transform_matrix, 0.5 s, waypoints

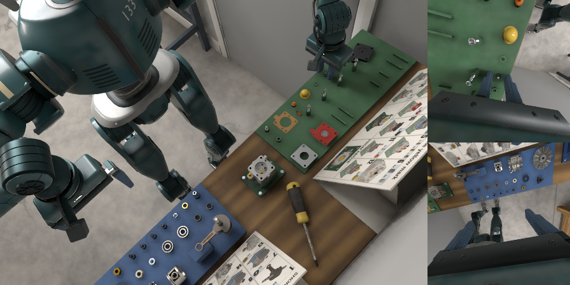R 348 -229 298, 0 0 -100, 0 -100 0, 110. L 361 402 30, 0 0 -100, -100 0 0, 26. Base. Camera 692 -94 888, -42 14 -89, 66 72 -20
right matrix: 1.000 -0.001 0.000 0.348 -0.001 -1.000 0.001 -0.229 0.000 -0.001 -1.000 0.298; gripper: 0.110
left matrix: 0.003 -1.000 -0.001 0.361 -1.000 -0.003 0.001 0.402 -0.001 0.001 -1.000 0.030; gripper: 0.026
base: 0.000 0.000 0.000

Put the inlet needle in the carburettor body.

left matrix: -0.005 -1.000 -0.001 0.361 -1.000 0.005 0.001 0.401 -0.001 0.001 -1.000 0.030; gripper: 0.000
